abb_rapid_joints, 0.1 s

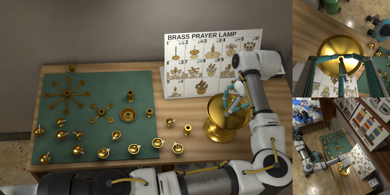R joints 79 89 -77 89 98 -90 -84, 426 -651 154, 1 15 -99, 11 98 15, 21, tips 0 -17 198, 14 8 199, -16 9 199. Torso joints 368. Base. Camera -177 -257 1183, 55 -6 -83, -7 -100 3
MoveAbsJ [79.0,89.4,-77.0,89.1,98.0,-89.5,-83.7], vmax, fine, tool0;
g_MoveTo 20.9;
Set_thumb [0.0,-16.9,198.2];
Set_index [13.9,7.7,198.5];
Set_middle [-15.6,8.6,198.8];
Set_torso [368.0];
Set_base [0.0,0.0,0.0];

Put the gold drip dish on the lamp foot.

MoveAbsJ [76.3,88.2,-78.5,83.1,103.7,-85.8,-89.6], vmax, fine, tool0;
g_MoveTo 6.1;
Set_thumb [-1.0,-3.8,194.2];
Set_index [-2.7,0.3,192.4];
Set_middle [6.2,-3.6,189.8];
Set_base [0.0,-0.2,0.0];
